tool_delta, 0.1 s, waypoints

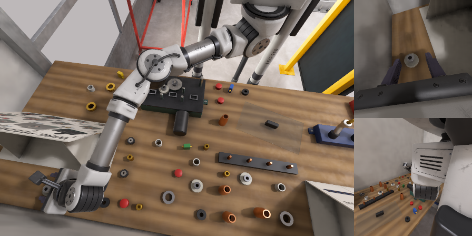R -398 561 38, -81 57 13, 17 1 99, 56. Base. Camera 609, 0 90 44, 100 0 0

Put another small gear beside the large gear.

R496501528500500500500 B500500500
